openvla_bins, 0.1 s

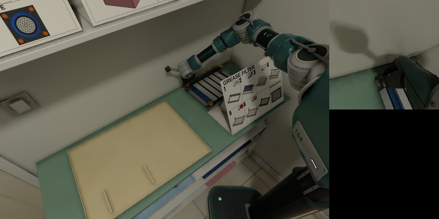R 131 -163 1107, 6 65 76, 24 -75 62, 0, tips 23 50 122, 17 50 125, 6 44 71, -10 40 62, -21 39 57. Base. Camera 1649, -7 -65 -76

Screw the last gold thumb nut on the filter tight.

128 128 128 129 131 132 0 128 128 128 128 128 128 128 128 128 128 128 127 128 128 128 128 128 128
